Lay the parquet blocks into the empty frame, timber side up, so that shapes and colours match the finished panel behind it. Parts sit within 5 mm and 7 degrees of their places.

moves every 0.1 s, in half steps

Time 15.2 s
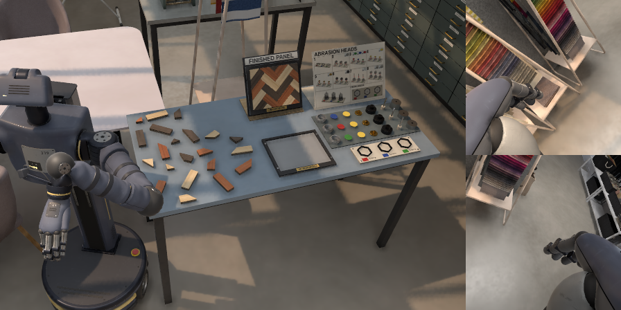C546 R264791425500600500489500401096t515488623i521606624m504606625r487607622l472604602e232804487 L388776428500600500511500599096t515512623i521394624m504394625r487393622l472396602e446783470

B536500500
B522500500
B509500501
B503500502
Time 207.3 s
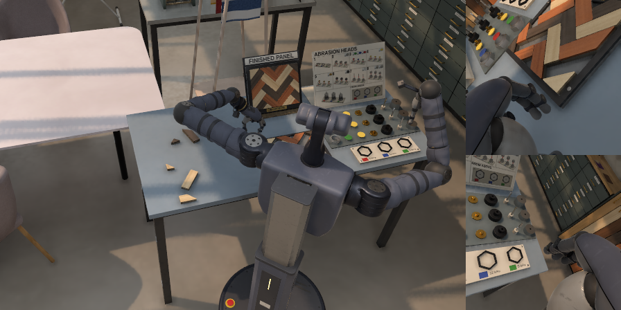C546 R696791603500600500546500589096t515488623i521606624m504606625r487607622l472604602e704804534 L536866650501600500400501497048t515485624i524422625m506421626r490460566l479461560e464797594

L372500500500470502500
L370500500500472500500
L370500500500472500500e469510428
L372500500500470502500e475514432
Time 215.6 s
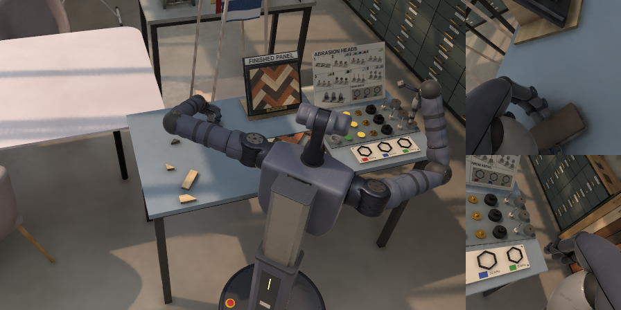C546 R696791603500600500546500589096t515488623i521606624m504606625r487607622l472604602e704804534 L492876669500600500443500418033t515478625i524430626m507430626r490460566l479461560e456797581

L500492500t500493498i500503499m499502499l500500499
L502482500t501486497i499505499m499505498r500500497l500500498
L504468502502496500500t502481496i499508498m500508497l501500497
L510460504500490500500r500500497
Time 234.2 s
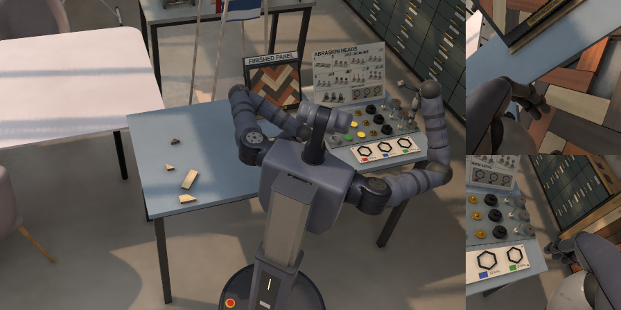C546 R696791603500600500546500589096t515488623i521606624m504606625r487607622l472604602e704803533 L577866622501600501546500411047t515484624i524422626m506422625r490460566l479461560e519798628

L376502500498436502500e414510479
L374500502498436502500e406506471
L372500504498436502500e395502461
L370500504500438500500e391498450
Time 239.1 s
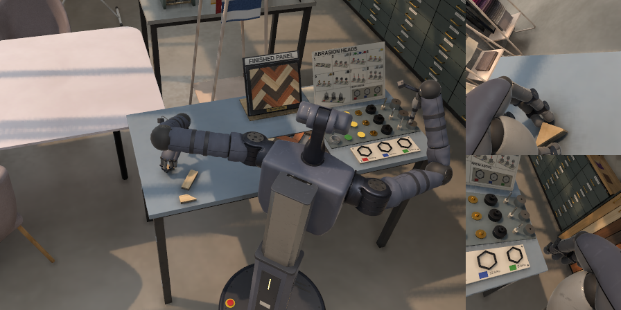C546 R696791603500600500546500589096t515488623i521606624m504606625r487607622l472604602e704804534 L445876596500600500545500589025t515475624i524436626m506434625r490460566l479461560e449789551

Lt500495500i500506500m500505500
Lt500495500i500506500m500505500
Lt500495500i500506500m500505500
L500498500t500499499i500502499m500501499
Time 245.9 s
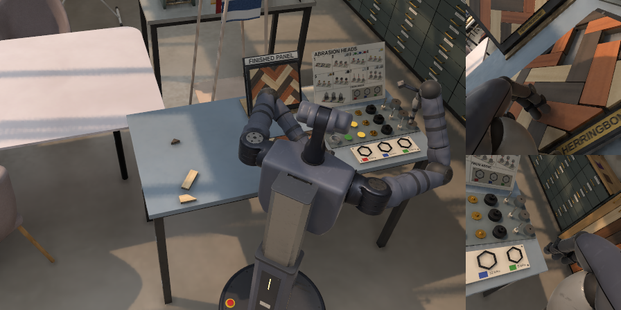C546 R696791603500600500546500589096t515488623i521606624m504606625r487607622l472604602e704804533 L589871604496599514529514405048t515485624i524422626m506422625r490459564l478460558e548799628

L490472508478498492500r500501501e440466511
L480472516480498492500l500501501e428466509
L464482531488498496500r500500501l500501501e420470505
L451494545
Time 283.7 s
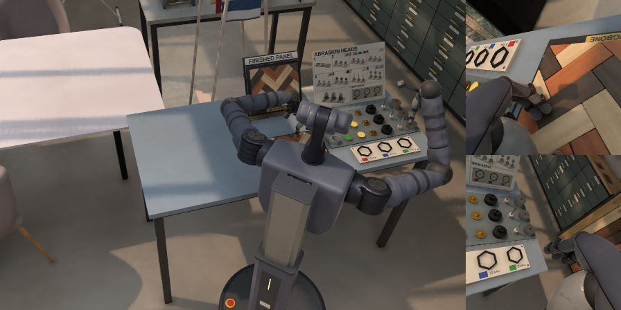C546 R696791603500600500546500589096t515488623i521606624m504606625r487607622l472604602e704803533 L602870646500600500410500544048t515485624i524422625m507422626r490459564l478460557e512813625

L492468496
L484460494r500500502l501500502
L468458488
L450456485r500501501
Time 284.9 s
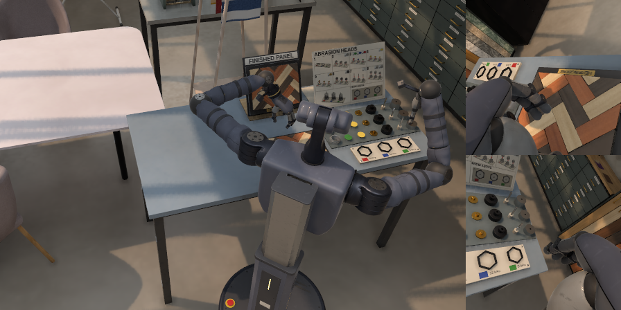C546 R696791603500600500546500589096t515488623i521606624m504606625r487607622l472604602e704803533 L569839635501600501410500544048t515485624i524422625m507422626r490460566l478461559e480798611

L492492496
hold
hold
hold
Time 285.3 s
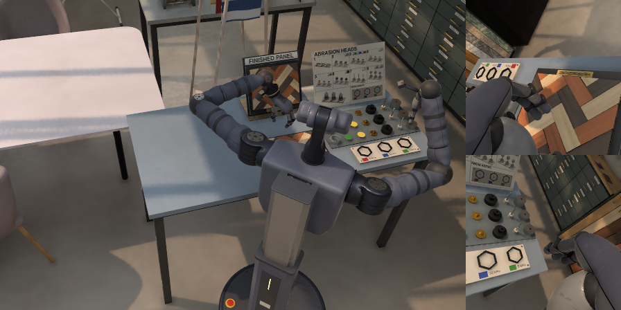C546 R696791603500600500546500589096t515488623i521606624m504606625r487607622l472604602e704803533 L569838635500600500410500544048t515485624i524422625m507422626r490460566l478461559e480798611

hold
hold
hold
hold
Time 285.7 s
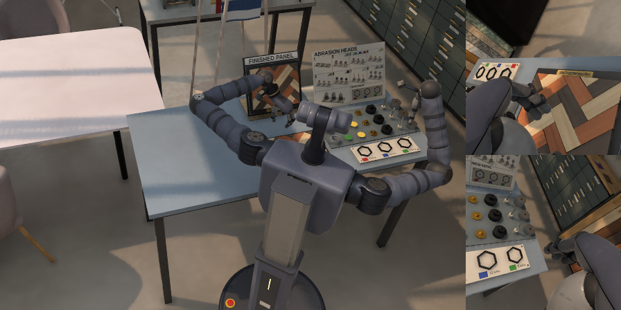C546 R696791603500600500546500589096t515488623i521606624m504606625r487607622l472604602e704803533 L569838635500600500410500544048t515485624i524422625m507422626r490460566l478461559e480798611

done
